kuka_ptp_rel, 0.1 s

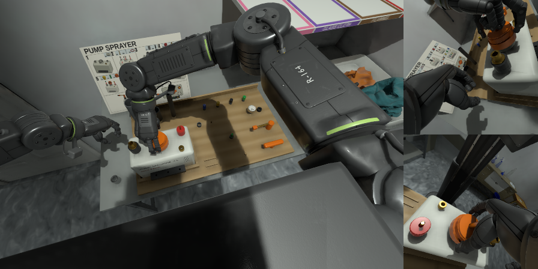R joints 93 4 -112 82 130 -73 -103, 391 59 208, 8 -1 -100, -97 21 -8, 69, tips 12 -1 105, 20 80 105, 5 80 105, -8 34 55, -18 33 50. L joints 87 70 -110 120 73 -34 5, 444 209 191, 0 0 -100, -65 76 0, 21, tips 12 -23 105, 20 -56 105, 5 -56 105, -8 -34 55, -18 -33 50. Torso joints 850. Base. Head -15 61. Camera 118 -15 682, 46 -13 -88, -26 -97 0

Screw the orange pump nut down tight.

R: PTP_REL {A1 1.08, A2 -0.65, A3 -1.38, A4 -0.28, A5 1.55, A6 0.26, A7 -1.55}
R: GRIP(68.8)
L: PTP_REL {A1 0.15, A2 0.01, A3 0.07, A4 0.09, A5 0.12, A6 -0.19, A7 0.02}
L: GRIP(21.0)
SET_torso({t1 -1.2})
